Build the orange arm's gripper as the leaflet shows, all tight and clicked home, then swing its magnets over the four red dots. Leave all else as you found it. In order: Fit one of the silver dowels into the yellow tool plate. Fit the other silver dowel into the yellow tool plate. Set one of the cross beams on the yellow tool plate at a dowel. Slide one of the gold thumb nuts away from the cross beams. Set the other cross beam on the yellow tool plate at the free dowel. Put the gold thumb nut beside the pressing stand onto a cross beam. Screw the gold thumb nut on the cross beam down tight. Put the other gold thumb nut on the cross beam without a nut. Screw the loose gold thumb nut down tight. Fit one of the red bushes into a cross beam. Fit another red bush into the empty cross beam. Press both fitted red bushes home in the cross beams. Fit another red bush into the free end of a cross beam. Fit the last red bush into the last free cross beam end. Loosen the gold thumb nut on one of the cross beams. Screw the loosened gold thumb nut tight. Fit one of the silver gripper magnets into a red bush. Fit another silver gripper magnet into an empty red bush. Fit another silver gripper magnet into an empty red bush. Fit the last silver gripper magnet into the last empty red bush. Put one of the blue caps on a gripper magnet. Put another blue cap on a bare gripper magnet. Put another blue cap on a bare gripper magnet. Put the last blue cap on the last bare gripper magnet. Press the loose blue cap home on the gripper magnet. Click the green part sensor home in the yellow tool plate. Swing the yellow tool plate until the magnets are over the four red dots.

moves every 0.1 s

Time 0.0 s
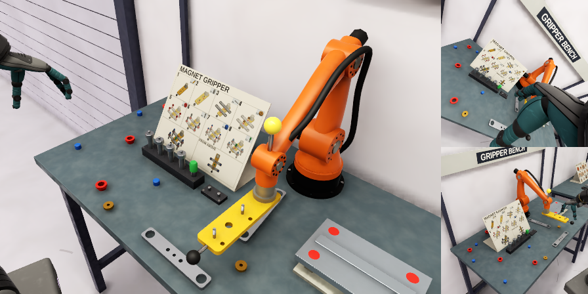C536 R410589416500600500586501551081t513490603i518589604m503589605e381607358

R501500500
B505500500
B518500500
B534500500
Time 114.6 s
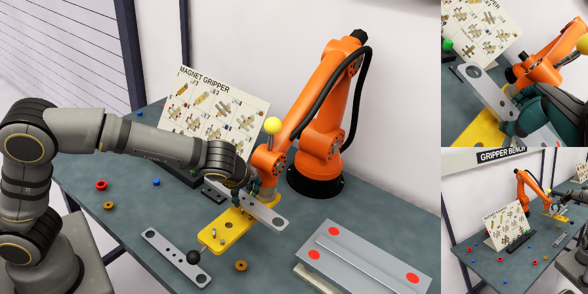C536 R519646402500600501568499573033t513516604i518561605m503561605e429578370

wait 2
R500499500499500499500
R500500499499499499500
R500501499499499499500
R500501499499499499500
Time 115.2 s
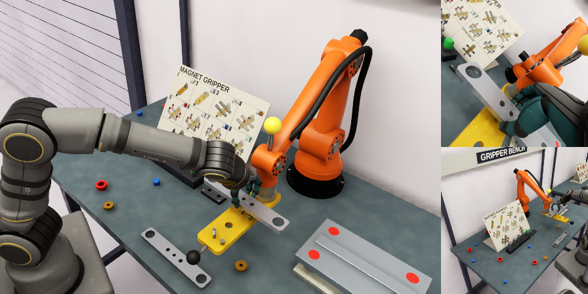C536 R519647402501600500567499574033t513516604i518561605m503561605e429578370

R499502499t500518496
R499502500
hold
hold
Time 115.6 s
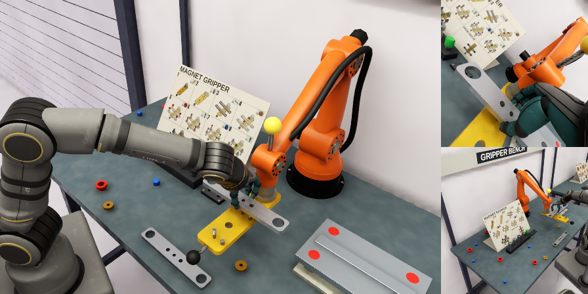C536 R518647402502600499567499574033t512516604i518561605m503561605e429578370

R500500500
hold
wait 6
R501500500
R501501500
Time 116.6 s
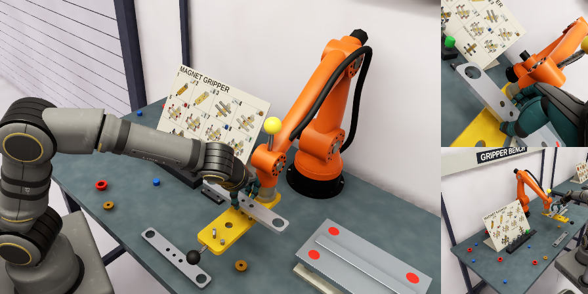C536 R518648402502600499567499574033t512516604i518561605m503561605e429578370

R501502500
R501502500
R500502500
R500502500
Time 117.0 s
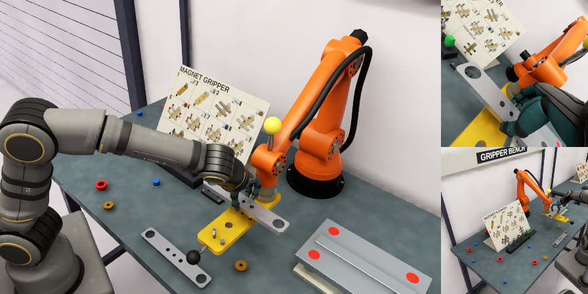C536 R519648402502600499567499574033t512516604i518561605m503561605e429578370

R500503499
R500503499
Rt502518496
R500501500
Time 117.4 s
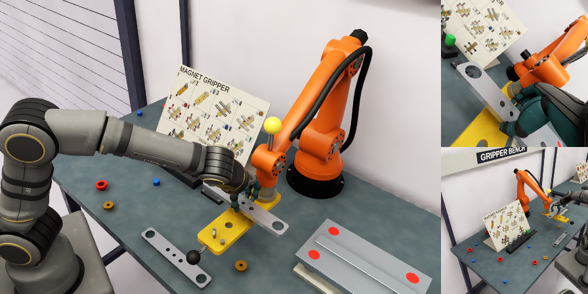C536 R518650402502600499567499574033t512516604i518561605m503561605e430578369

hold
hold
hold
hold
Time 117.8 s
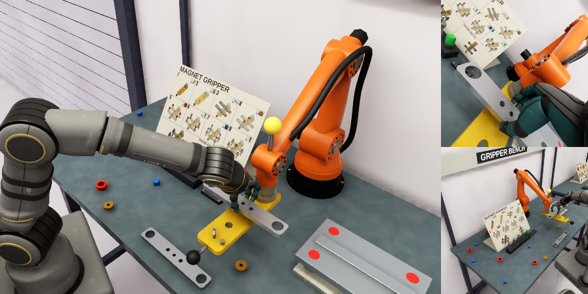C536 R518650402502600499567499574033t512516604i518561605m503561605e430578369

hold
hold
hold
R501500501
R500502501
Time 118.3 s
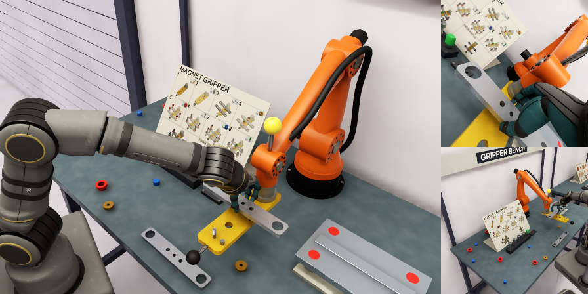C536 R518650402502600499567499574033t512516604i518561605m503561605e430578369

R500503501
R500504500
R501504500
R501504500
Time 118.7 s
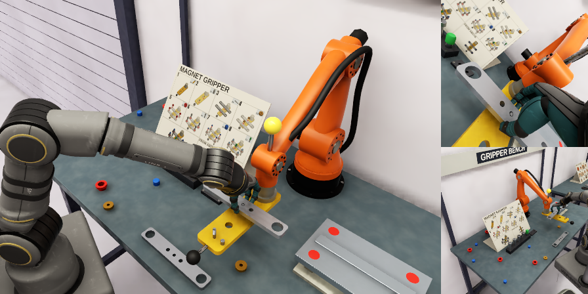C536 R518651402502600499567499574033t512516604i518561605m503561605e430579369

R501504500
R500504500
R500504500
R500504500
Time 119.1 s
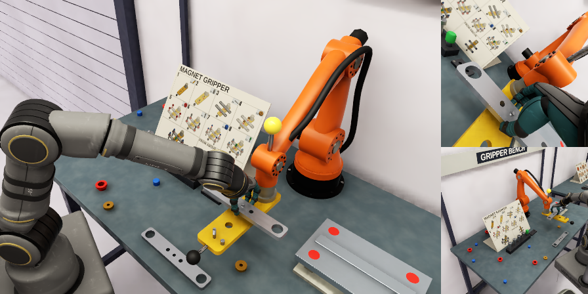C536 R518653402502600499567499574033t512516604i518561605m503561605e431579369

R500505499
R500505500
R501506500
hold
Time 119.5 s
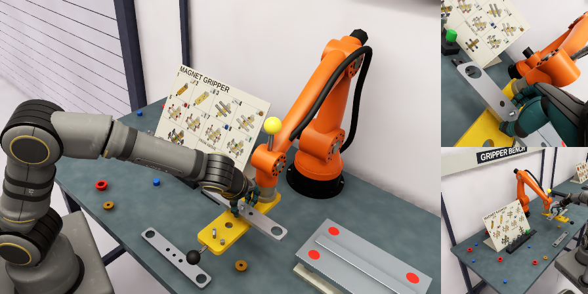C536 R519655402502600499567499574033t513516604i518561605m503561605e431579369

hold
hold
hold
hold
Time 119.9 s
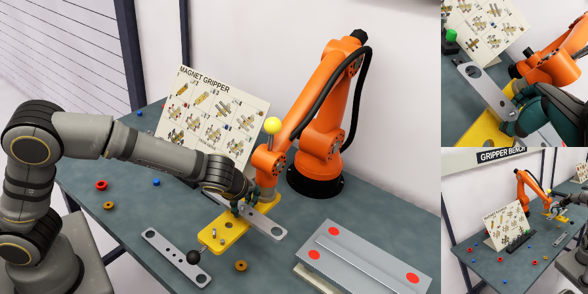C536 R519655402502600499567499574033t513515605i518561605m503561605e432579369

hold
R501500500
R501501500
R501502499
R500502500
R500502500
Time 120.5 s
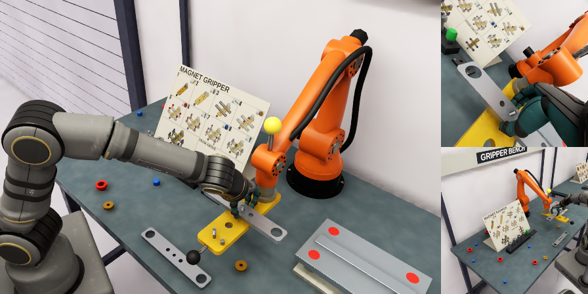C536 R519656402502600499567499574033t513516605i518561605m503561605e432579369

R500501500
hold
R500500499
Ri500490498m500493497
hold
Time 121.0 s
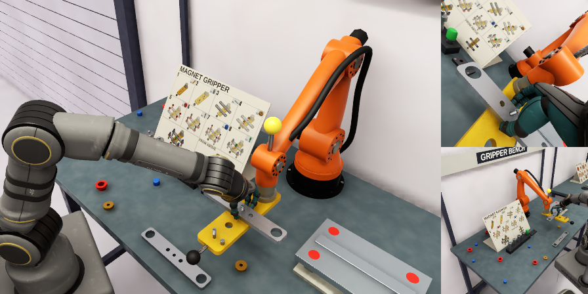C536 R519656402502600499567499574033t513516605i518561605m503561605e432579369

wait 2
R500500500t500514498i500492499m500495499
Rt500505500i500497500m500498500
Rt500499500i500501500m500501500
Rt500499500i500501500m500501500
Rt500498500i500502500m500502500
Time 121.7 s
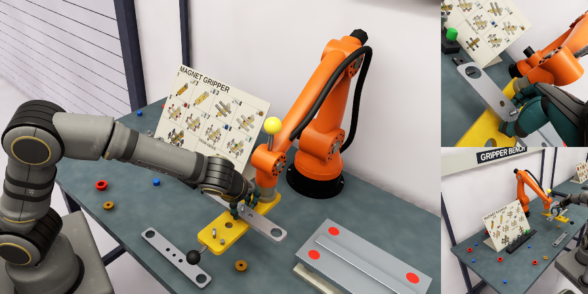C536 R518656402502600499567499574037t513514605i519563605m503563605e432579369

Rt500498500i500502500m500502500
Rt500494500i500506500m500506500
Rt500492500i500507500m500507500
Rt500493499i499505500
Rt500495499i499503500
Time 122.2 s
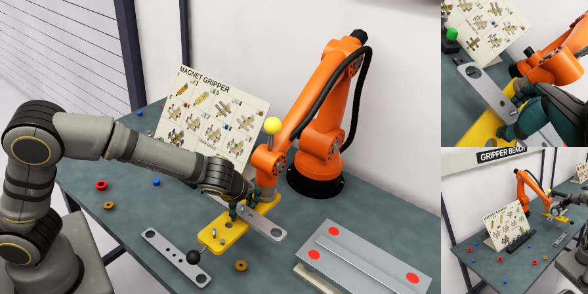C536 R518656402502600499567499574051t513507604i518570605m503570605e432579369

Rt500499500
Rt500501500
Rt500502500
Rt500502500
R501499500
R500496500
R499491500
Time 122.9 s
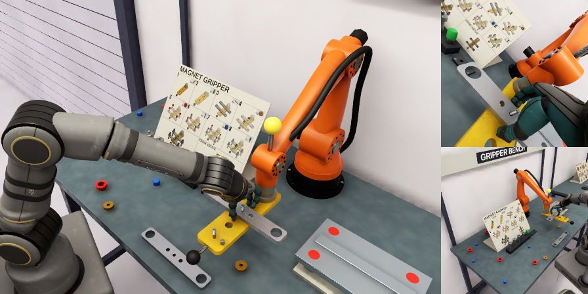C536 R518656402502600499567499574050t513508604i518570605m503570605e432579369

R499484499
R499480498
R499479498
R499482498
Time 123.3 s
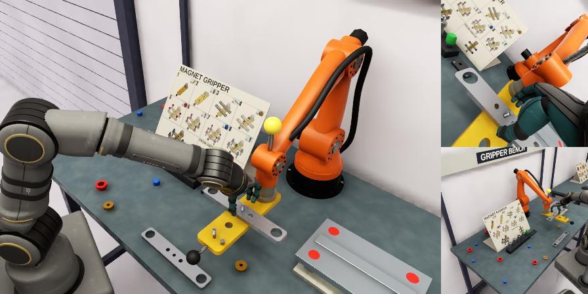C536 R518650401502600499567499574050t513508604i518570605m503570605e429578369

R499486499
R500490499
hold
hold
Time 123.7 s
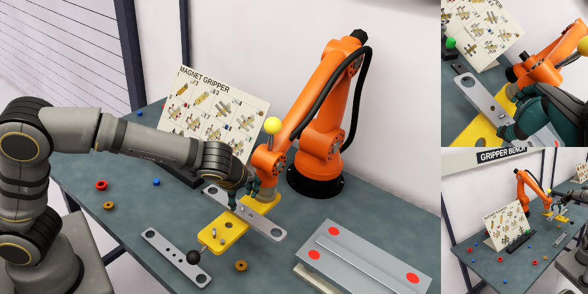C536 R518646401502600499567499574050t513508604i518570605m503570605e428578370

hold
R500500500
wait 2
R499498494500498500500t500495500i500505500m501505500
R498497488500496500500
R497495478500493501500
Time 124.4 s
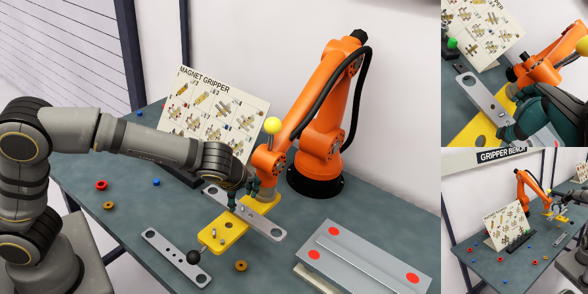C536 R517646399502600499566499575056t513505604i518574606m504574605e428578369

R497494471500490501500m500502500
R496493464500488501500
R495493461500486501500
R498496462500483501500
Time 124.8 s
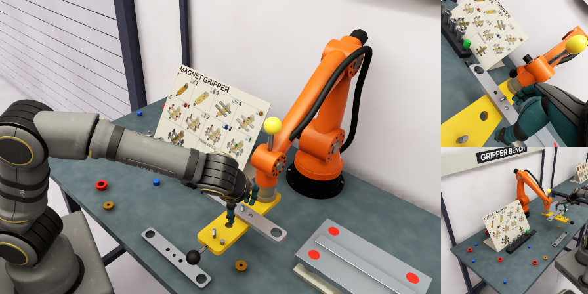C536 R516644389501600499556500583060t513503604i518575605m504575605e428578367

R503500464500481501500
R509505467500479501500
R512509470500477501500e534518480
R514513472500476501500
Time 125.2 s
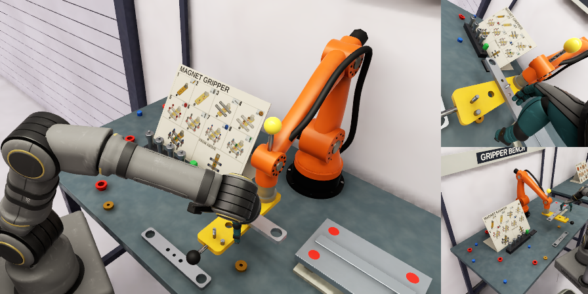C536 R518644377500600500535500594060t513503604i518575605m504576605e437582362

R515515472500476501500
R515516473500476500500
R514517474500477500500
R511523480500483500500
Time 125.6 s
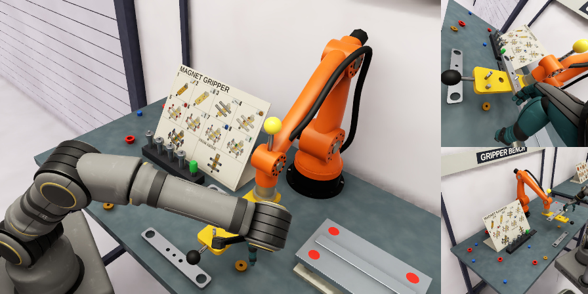C536 R523649368500600500508500600060t513503604i518575605m504576605e449591356

R508529486500489500500
R505537494
R503541498
R501544501
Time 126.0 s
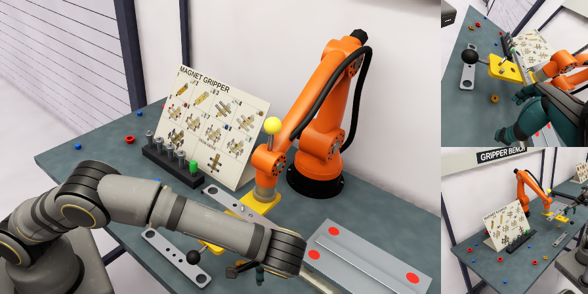C536 R525661364500600500498500600060t513503604i518575605m504576605e455597353

R500544503
R499543508
R498540514
R495536521
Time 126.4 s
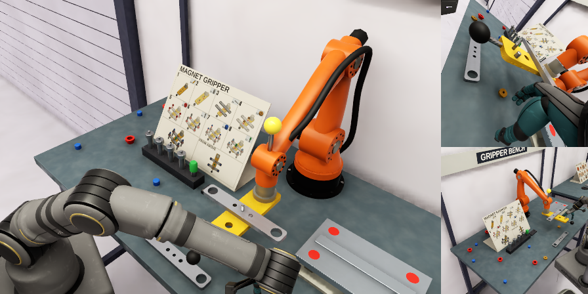C536 R525674366500600500498500600060t513503604i518575605m504576605e458601352

R493531526
R493525531
R494520534
R495515533
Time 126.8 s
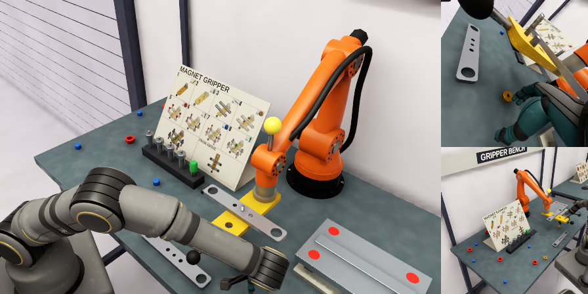C536 R522685376500600500498500600060t513503604i518575605m504576605e459601355

R495512528
R495509520
R496507513
R497505507
